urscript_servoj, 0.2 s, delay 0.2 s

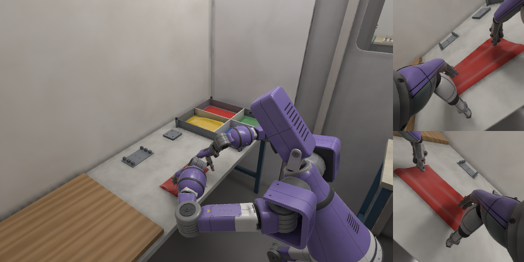R joints 111 36 -82 98 52 -69 53, 607 -83 848, -2 -1 -100, 98 21 -2, 91, tips 14 -6 125, 21 100 125, 3 100 126, -13 100 122. L joints 115 40 -87 104 51 -71 64, 592 104 857, -1 0 -100, -100 9 1, 96, tips 14 9 124, 21 -103 125, 4 -103 126, -13 -103 122. Torso joints 329. Base. Camera -38 793 1760, 53 -67 -52, -79 -61 -2
servoj([1.9332, 0.6358, -1.4330, 1.7092, 0.9084, -1.2053, 0.9305]) # right
rq_move(13) # right
set_thumb([0.014, -0.006, 0.125]) # right
set_index([0.021, 0.100, 0.125]) # right
set_middle([0.003, 0.100, 0.126]) # right
set_ring([-0.013, 0.100, 0.122]) # right
servoj([2.0024, 0.7066, -1.5103, 1.8162, 0.8934, -1.2456, 1.1160]) # left
rq_move(0) # left
set_thumb([0.014, 0.009, 0.124]) # left
set_index([0.021, -0.103, 0.125]) # left
set_middle([0.004, -0.103, 0.126]) # left
set_ring([-0.013, -0.103, 0.122]) # left
set_torso([0.329])
set_base([0.000, 0.000, 0.0000])

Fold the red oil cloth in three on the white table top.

servoj([1.9126, 0.6618, -1.4562, 1.7338, 0.9492, -1.1497, 0.8494]) # right
rq_move(0) # right
set_thumb([0.016, -0.009, 0.124]) # right
set_index([0.021, 0.103, 0.125]) # right
set_middle([0.004, 0.104, 0.126]) # right
set_ring([-0.013, 0.104, 0.122]) # right
servoj([1.9626, 0.6767, -1.5254, 1.7689, 0.8833, -1.2345, 1.1176]) # left
set_thumb([0.015, 0.009, 0.124]) # left
set_middle([0.004, -0.102, 0.126]) # left
set_ring([-0.013, -0.104, 0.122]) # left
set_torso([0.330])
